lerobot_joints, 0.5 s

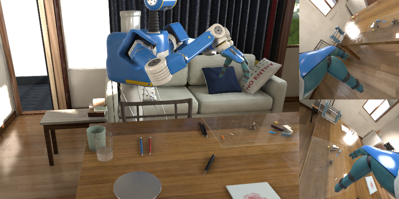R joints 62 61 -33 113 61 -96 54, 581 -190 260, 0 0 -100, 100 0 0, 96, tips 15 -12 123, 21 106 124, 4 106 125. L joints 42 64 -21 131 57 -97 56, 507 217 199, 0 0 -100, -100 0 0, 96, tips 15 12 123, 21 -106 124, 4 -106 125. Torso joints 500. Base. Camera 815 -1412 611, -45 81 -37, 87 49 0
{"right_j1.pos": 62.5, "right_j2.pos": 60.5, "right_j3.pos": -33.4, "right_j4.pos": 113.0, "right_j5.pos": 61.0, "right_j6.pos": -95.8, "right_j7.pos": 53.6, "right_grip.pos": 100, "right_thumb_x.pos": 15.0, "right_thumb_y.pos": -12.0, "right_thumb_z.pos": 123.1, "right_index_x.pos": 21.2, "right_index_y.pos": 105.6, "right_index_z.pos": 124.3, "right_middle_x.pos": 4.0, "right_middle_y.pos": 106.3, "right_middle_z.pos": 125.3, "left_j1.pos": 41.7, "left_j2.pos": 63.9, "left_j3.pos": -21.0, "left_j4.pos": 130.6, "left_j5.pos": 56.9, "left_j6.pos": -97.2, "left_j7.pos": 56.2, "left_grip.pos": 100, "left_thumb_x.pos": 15.1, "left_thumb_y.pos": 12.0, "left_thumb_z.pos": 123.1, "left_index_x.pos": 21.2, "left_index_y.pos": -105.6, "left_index_z.pos": 124.2, "left_middle_x.pos": 4.0, "left_middle_y.pos": -106.2, "left_middle_z.pos": 125.3, "t1.pos": 500.1, "forward.pos": 0.0, "left.pos": 0.0, "turn_left.pos": 0.0}

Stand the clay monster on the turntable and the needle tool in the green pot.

{"right_j1.pos": 63.4, "right_j2.pos": 60.6, "right_j3.pos": -33.2, "right_j4.pos": 112.7, "right_j5.pos": 61.7, "right_j6.pos": -96.4, "right_j7.pos": 53.4, "right_grip.pos": 100, "right_thumb_x.pos": 15.0, "right_thumb_y.pos": -12.0, "right_thumb_z.pos": 123.1, "right_index_x.pos": 21.2, "right_index_y.pos": 105.6, "right_index_z.pos": 124.3, "right_middle_x.pos": 4.0, "right_middle_y.pos": 106.3, "right_middle_z.pos": 125.3, "left_j1.pos": 42.6, "left_j2.pos": 64.1, "left_j3.pos": -20.6, "left_j4.pos": 130.5, "left_j5.pos": 57.9, "left_j6.pos": -97.8, "left_j7.pos": 56.3, "left_grip.pos": 100, "left_thumb_x.pos": 15.1, "left_thumb_y.pos": 12.0, "left_thumb_z.pos": 123.1, "left_index_x.pos": 21.2, "left_index_y.pos": -105.6, "left_index_z.pos": 124.2, "left_middle_x.pos": 4.0, "left_middle_y.pos": -106.2, "left_middle_z.pos": 125.3, "t1.pos": 476.4, "forward.pos": 0.0, "left.pos": 0.0, "turn_left.pos": 0.0}
